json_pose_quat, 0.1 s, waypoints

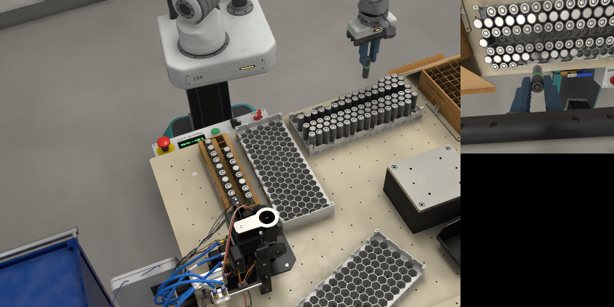R 428 389 164, 0 0 -100, 14 -99 1, 17. Camera 1484 -107 1144, -65 6 -76, 21 97 -9
{"arm": {"position": [0.428, 0.389, 0.164], "rotation": [0.002, 0.998, 0.069, 0.001], "gripper": 0.017}}

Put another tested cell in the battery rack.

{"arm": {"position": [0.425, 0.415, 0.149], "rotation": [-0.001, 0.998, 0.065, -0.001], "gripper": 0.012}}
